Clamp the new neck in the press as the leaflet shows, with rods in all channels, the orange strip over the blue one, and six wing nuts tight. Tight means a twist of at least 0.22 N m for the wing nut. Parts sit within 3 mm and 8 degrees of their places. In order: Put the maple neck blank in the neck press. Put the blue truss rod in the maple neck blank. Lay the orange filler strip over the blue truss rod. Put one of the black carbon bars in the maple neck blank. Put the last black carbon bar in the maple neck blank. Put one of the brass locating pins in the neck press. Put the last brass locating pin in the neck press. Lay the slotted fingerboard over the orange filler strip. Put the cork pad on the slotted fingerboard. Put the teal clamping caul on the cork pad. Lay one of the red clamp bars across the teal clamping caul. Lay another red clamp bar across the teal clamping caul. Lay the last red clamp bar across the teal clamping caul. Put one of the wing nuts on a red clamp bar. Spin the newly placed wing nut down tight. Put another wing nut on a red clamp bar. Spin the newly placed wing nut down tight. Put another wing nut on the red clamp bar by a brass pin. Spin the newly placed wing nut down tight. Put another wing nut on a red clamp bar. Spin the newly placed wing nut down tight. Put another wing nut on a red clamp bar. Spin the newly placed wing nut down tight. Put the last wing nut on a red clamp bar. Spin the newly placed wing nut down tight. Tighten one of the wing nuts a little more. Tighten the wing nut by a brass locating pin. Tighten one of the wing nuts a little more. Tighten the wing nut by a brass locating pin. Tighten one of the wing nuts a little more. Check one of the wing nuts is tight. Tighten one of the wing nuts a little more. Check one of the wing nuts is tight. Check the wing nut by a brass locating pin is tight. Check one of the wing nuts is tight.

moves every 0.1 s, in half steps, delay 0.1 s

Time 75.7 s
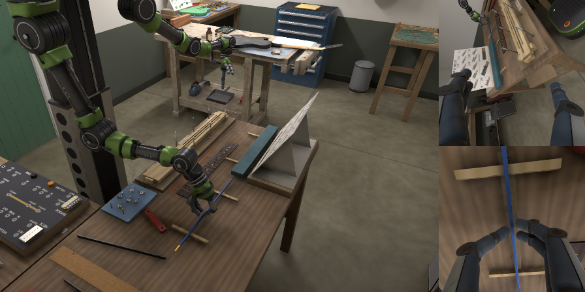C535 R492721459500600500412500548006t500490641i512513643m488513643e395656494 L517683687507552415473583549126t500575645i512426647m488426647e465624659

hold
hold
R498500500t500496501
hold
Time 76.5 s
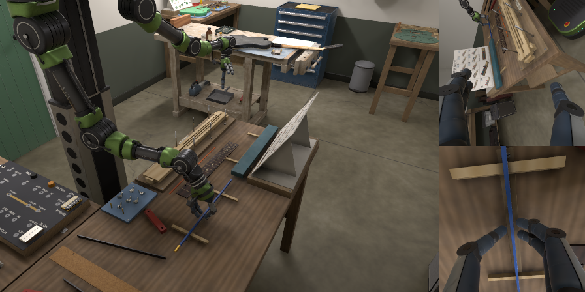C535 R492722459500600500412500548014t500484646i512515646m488515646e395656494 L517683687507552415473583549126t500575645i512426647m488426647e465624659

Rt500505500i500496500m500496500
Rt500505500i500495500m500496500
Rt500505500i500495500m500496500
Rt500505500i500495500m500496500
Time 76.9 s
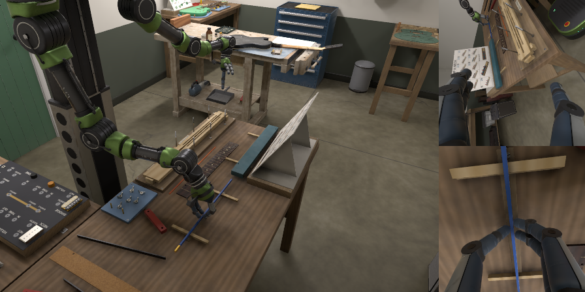C535 R492722459500600500412500548005t500489646i512511647m488511646e395656494 L517683687507552415473583549126t500575645i512426647m488426647e465624659

Rt500500499i500501500m500496500
Rt500505498i500496498m500498499
Rt500512494i500491496m500493496
Rt500518491i500485494m500488494
Rt500519490i500485493m500486494
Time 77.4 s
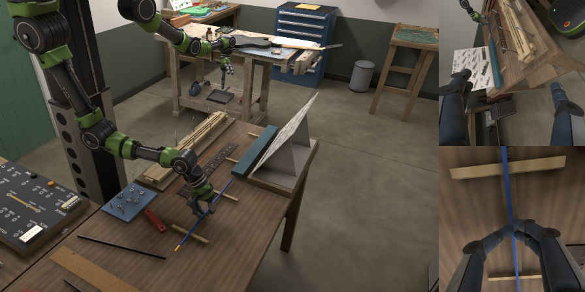C535 R492722459500600500412500548001t500491645i512510647m488510646e395656494 L517683687507552415473583549126t500575645i512426647m488426647e465624659

Ri500485493
Rt500517491 L494496499
hold
Rt500516492i500485493
Rt500511495i500489495m500490495
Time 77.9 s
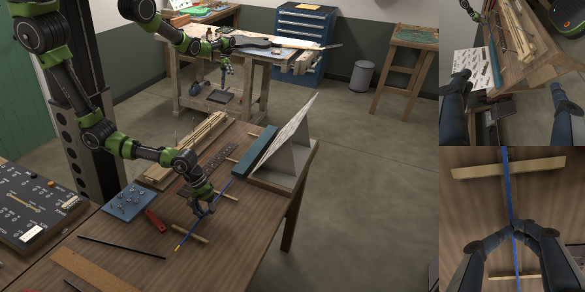C535 R493722458500600500412500548000t500497642i512507645m488507645e395656494 L517683687507552415473583549126t500575645i512426647m488426647e465624659

L498498498
R494500499t500512494i500488495m500490495
R494496499
R494492499
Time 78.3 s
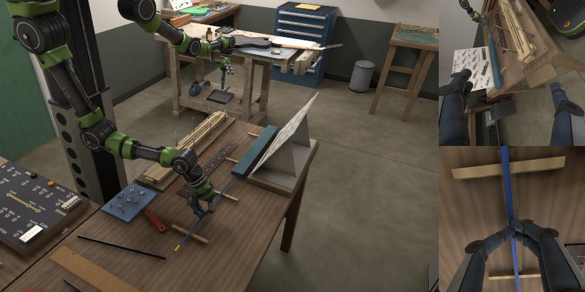C535 R493721458500600500412500548000t500497643i512506645m488506645e395656494 L517683687507552415473583549126t500575645i512426647m488426647e465624659

R496486499t500513493m500491496
R498480500
R498476500
R496474499m500490495
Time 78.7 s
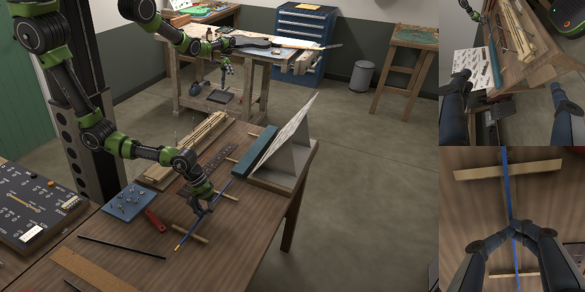C535 R492720458500600500412500548000t500498642i512505645m488506645e395656494 L517683687507552415473583549126t500575645i512426647m488426647e465624659

R496474499
R496474499i500489495
R496480499
R498500500
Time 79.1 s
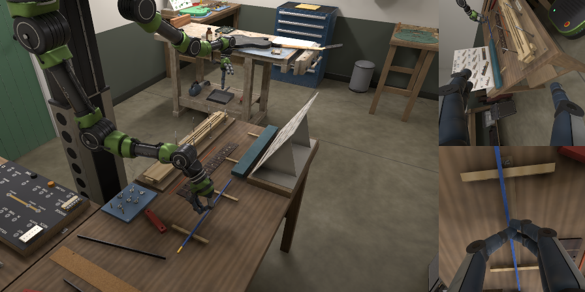C535 R492716458500600500412500548000t500500641i512504645m488504644e394657494 L517683687507552415473583549126t500575645i512426647m488426647e465624659

hold
Ri500490495
hold
hold
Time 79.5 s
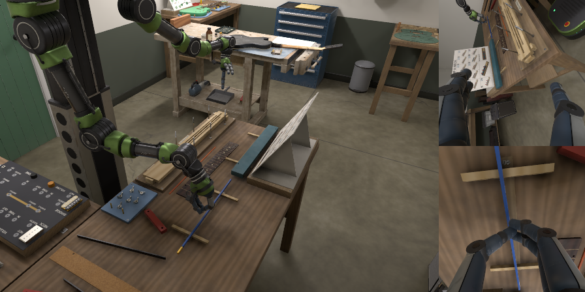C535 R492716458500600500412500548000t500500641i512504645m488504644e394657494 L517683687507552415473583549126t500575645i512426647m488426647e465624659

hold
Rt500506497i500493496m500494497
Rt500494501i500503499m500503500
Rt500483504i500513501m500512502
Rt500481504i500515502m500514502
Rt500485503
hold
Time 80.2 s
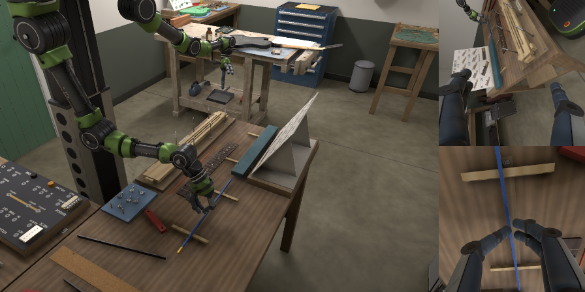C535 R492716458500600500412500548008t500487644i512513646m488513646e394657494 L517683687507552415473583549126t500575645i512426647m488426647e465624659

hold
Ri500501500
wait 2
R498500498
R501502496502498502500
R501504494503496505500
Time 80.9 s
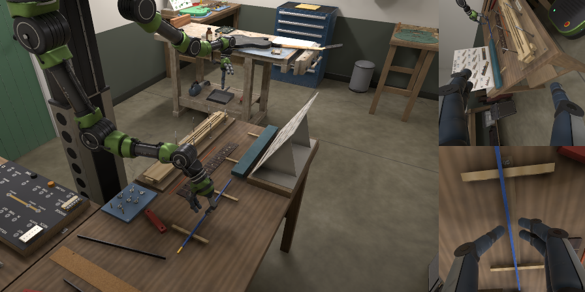C535 R492716458500600500412500548022t500480645i512519647m488519647e394657494 L517683687507552415473583549126t500575645i512426647m488426647e465624659

R504508493505496507500
R503510495506496510500
R501512494506496510500
R499516496505496507500
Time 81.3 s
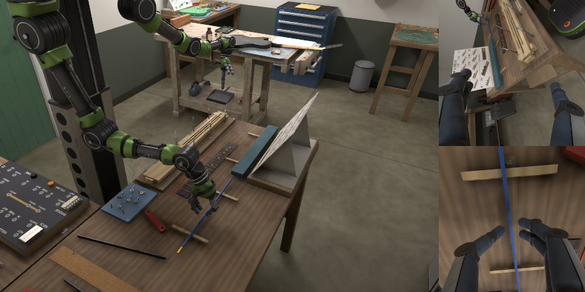C535 R493717458496600502411496546022t500480645i512519647m488519647e398655492 L517683687507552415473583549126t500575645i512426647m488426647e465624659

R498520498
R496522499
R496520499
R496516499
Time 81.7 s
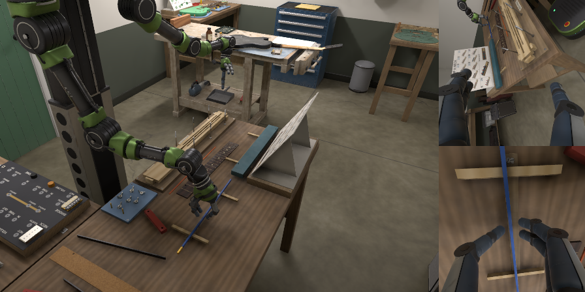C535 R493721457493600504411492544022t500480645i512519647m488519647e400654491 L517683687507552415473583549126t500575645i512426647m488426647e465624659

R498512500
R500508500
hold
hold
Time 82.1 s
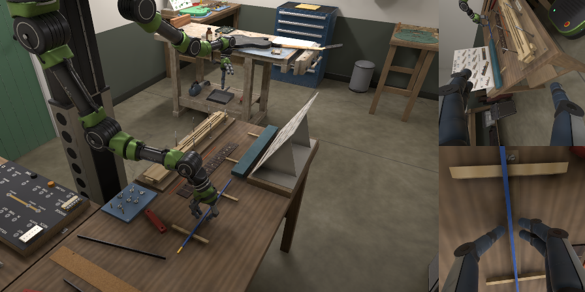C535 R493723457493600504411492544022t500480645i512519647m488519647e400654491 L517683687507552415473583549126t500575645i512426647m488426647e465624659

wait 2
Rt500505500i500495500m500495500
hold
Rt500505500i500495500m500495500
Rt500505500i500495500m500495500
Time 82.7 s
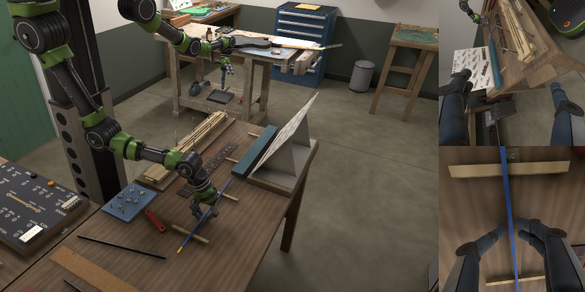C535 R493723457493600504411492544016t500483645i512516647m488516647e400654491 L517683687507552415473583549126t500575645i512426647m488426647e465624659

Rt500505500i500495500m500495500
Rt500505500i500495500m500495500
Rt500505500i500494500m500495500
Rt500499500i500494500m500495500
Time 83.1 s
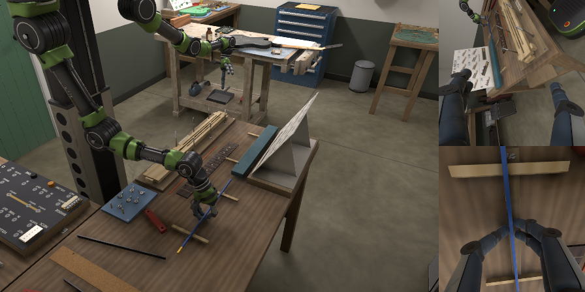C535 R493723457493600504411492544006t500488646i512511647m488511647e400654491 L517683687507552415473583549126t500575645i512426647m488426647e465624659

Rt500501499i500499499m500499499
Rt500507496i500495497m500495497
Rt500514494i500493496m500493496
Rt500516492i500489495m500490495
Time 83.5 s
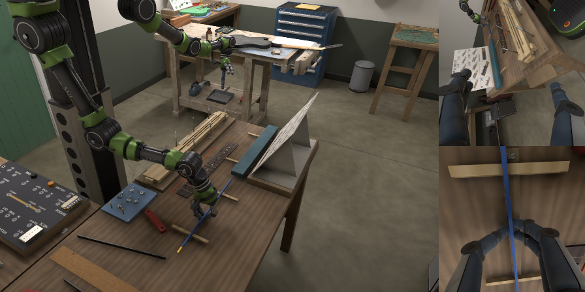C535 R493724457493600504411492544002t500489645i512509646m488509646e400654491 L517683687507552415473583549126t500575645i512426647m488426647e465624659

Rt500515493
Rt500513494m500489496
hold
hold
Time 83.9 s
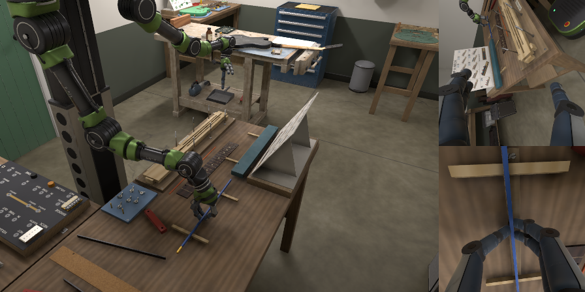C535 R493724457493600504411492544001t500491644i512509646m488509646e400654491 L517683687507552415473583549126t500575645i512426647m488426647e465624659

R496494499
R496492499500502500500
R496486501
R497482503500504500500
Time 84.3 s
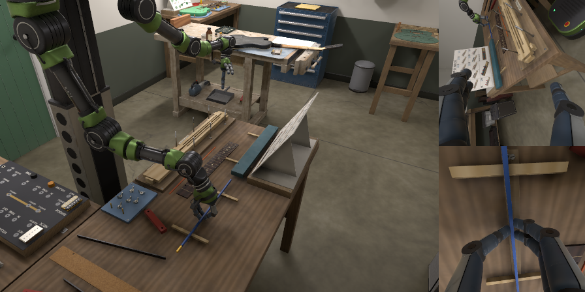C535 R493723457493600504411492545001t500491644i512509646m488509646e400654491 L517683687507552415473583549126t500575645i512426647m488426647e465624659

R495474505500506500500
R492466508500506500500
R487462511500506500500
R485460513500504500500
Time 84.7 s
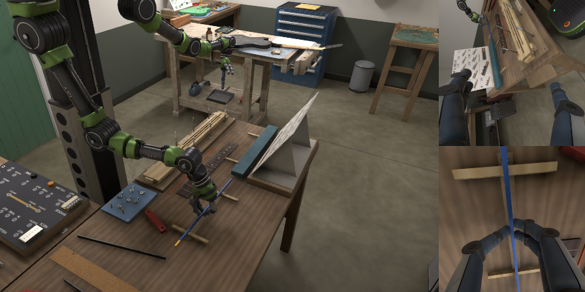C535 R492719458493600504412492547001t500491644i512509646m488509647e399655492 L517683687507552415473583549126t500575645i512426647m488426647e465624659

R484462515
R485466513
R490478510
R493488505
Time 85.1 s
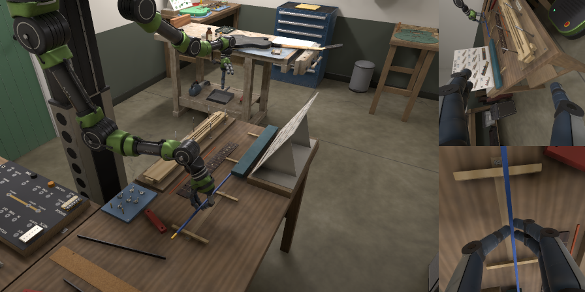C535 R490713461493600504413492548001t500491644i512509646m488509647e397656493 L517683687507552415473583549126t500575645i512426647m488426647e465624659

hold
hold
Rm500488494
hold
R495492505
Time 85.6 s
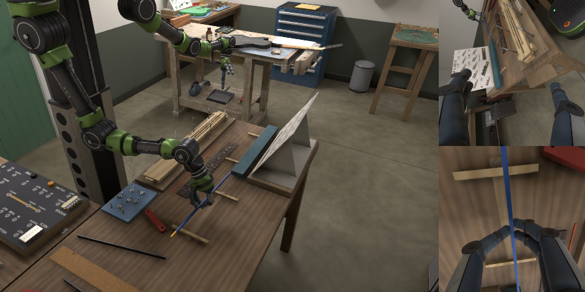C535 R490712461493600504413492548001t500491644i512509646m488509647e396656494 L517683687507552415473583549126t500575645i512426647m488426647e465624659

R488480516
R480464532
R475446548
R469436563
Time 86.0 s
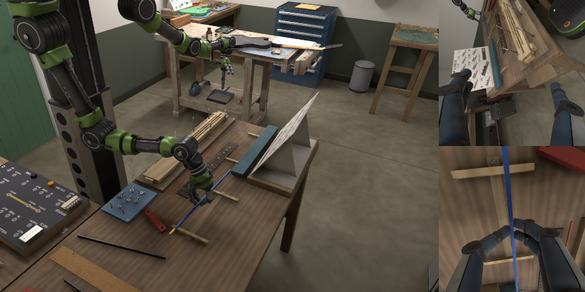C535 R489710464493600504413492548001t500491644i512509646m488508646e394657495 L517683687507552415473583549126t500575645i512426647m488426647e465624659

R467430574
R464436584502500498500
R464446594
R466458603502498500500
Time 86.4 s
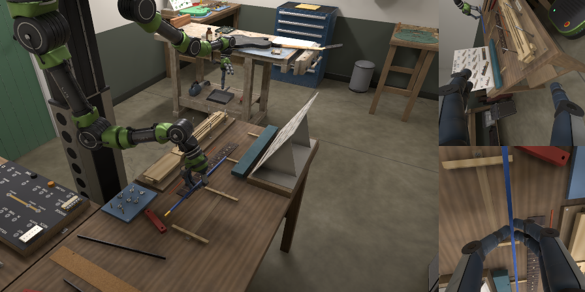C535 R484699475493600504413492548001t500491644i512509646m488508646e389658499 L517683687507552415473583549126t500575645i512426647m488426647e465624659

R471468610
R472476613
R474482615
R476484615
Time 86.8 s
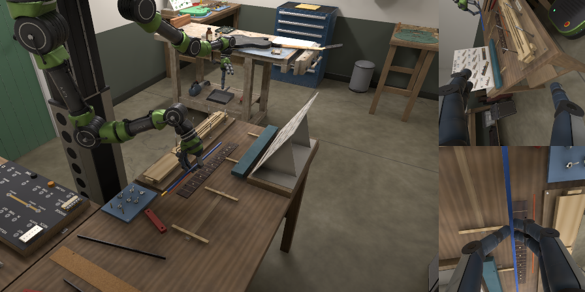C535 R479693493493600504412492548001t500491644i512509646m488508646e384660503 L517683687507552415473583549126t500575645i512426647m488426647e465624659

R478486614
R482486615
R486486616
R491486619t500512495
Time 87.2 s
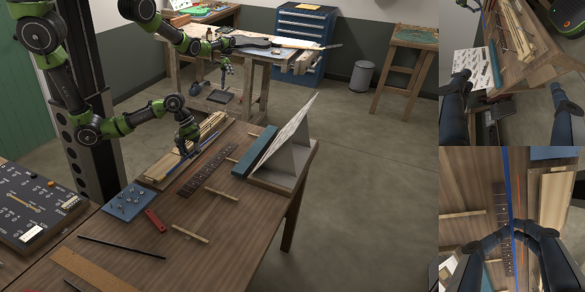C535 R476691513493600504412492548001t500491644i512509646m488508646e382660506 L517683687507552415473583549126t500575645i512426647m488426647e465624659

R491488619
R494492618
R496496616
R498496615
